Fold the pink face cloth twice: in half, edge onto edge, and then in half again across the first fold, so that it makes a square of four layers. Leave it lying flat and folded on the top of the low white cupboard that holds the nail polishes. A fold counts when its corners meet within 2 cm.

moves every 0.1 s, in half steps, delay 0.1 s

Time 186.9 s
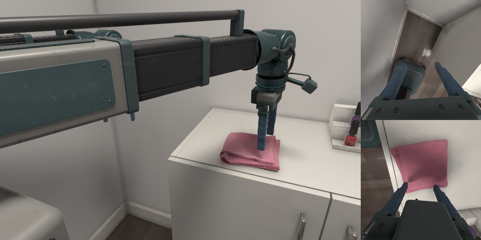C524 R554581394506600507558491581071e530518374 L448581436500600500600500505077e431518417

R479496490500534500500
R479496490500536500500
R479496490502536499500
R478496489502534499500
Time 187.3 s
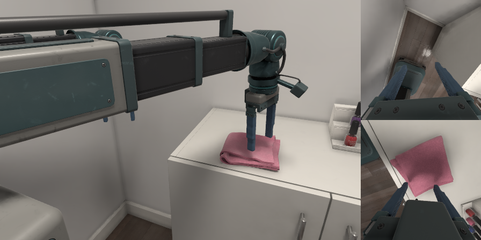C524 R550581392508600506578490562071e525518372 L448581436500600500600500505077e431518417

R478496489500534500500
R479496490499534498500
R482496491499532498500
R482496491502530499500
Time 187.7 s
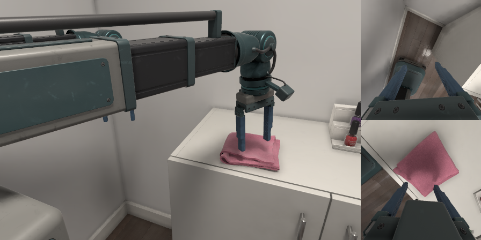C524 R545581390510599504591489539071e520518371 L448581436500600500600500505077e431518417

R482498491502528499500
R482498491500526500500
R483498493500526500500
R486498494502522499500
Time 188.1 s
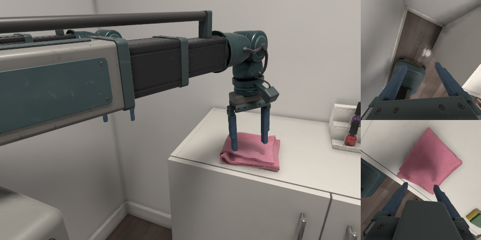C524 R542581388511599502598489518071e516518370 L448581436500600500600500505077e431518417

R487496493502518499500
R490498494500516500500
R491498496500514500500
R494498496500510500500
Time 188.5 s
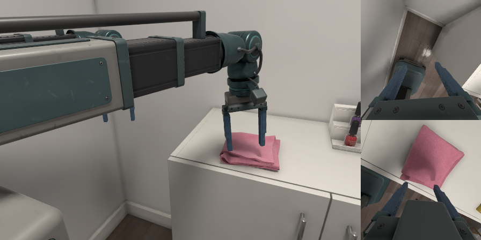C524 R539581387512599500599488503071e513518370 L448581436500600500600500505077e431518417

R494498496
R496498497500502500500
hold
hold
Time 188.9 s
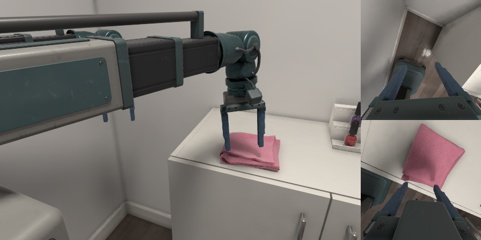C524 R538581387511599500599489498071e512518370 L448581436500600500600500505077e431518417

R499500498 L497502499
R497514499e498516501 L497514499e501516502
R497528499e498532501 L499528498e501532502
R500536500e500538500 L499536498e501538502
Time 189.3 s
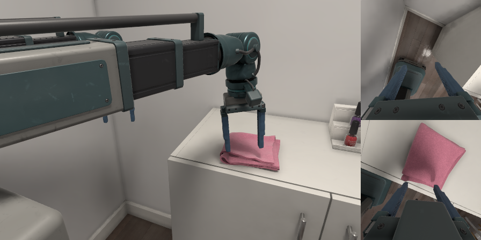C524 R538582387512599500599488498071e512520370 L448582436500600500600500505077e431520417

R499532498e500534500 L499532498e501534502
R499516498 L497516499
hold
hold
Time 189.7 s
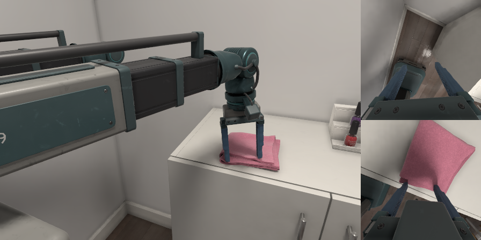C524 R538589387511599500599489498071e512526370 L448589436500600500600500505077e431526417

R497496499
hold
L499498498
hold
R499500498 L499500498
R499502498 L499502498
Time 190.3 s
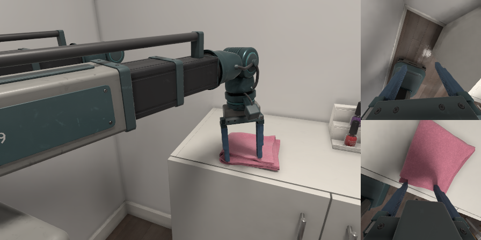C524 R538589387511599500599489498071e512526370 L448589436500600500600500505077e431526417

R499504498 L499504498
R497504499 L497504499
R497504499 L497506499
R499504498 L497506499
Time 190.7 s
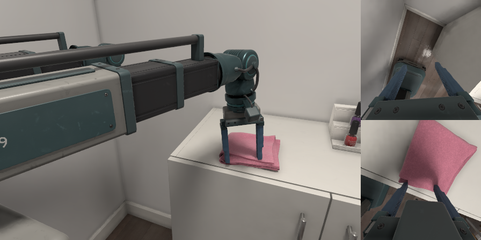C524 R538590387511599500599489498071e512528370 L448590436500600500600500505077e431528417

R499504498 L499504498
R497502499 L499502498
hold
R499498498
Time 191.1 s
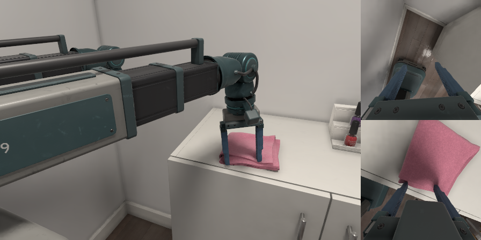C524 R538592387512599500599488498070e512529370 L448592436500600500600500505077e431529417

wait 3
L498500501
R499500498
L499500498
hold
hold
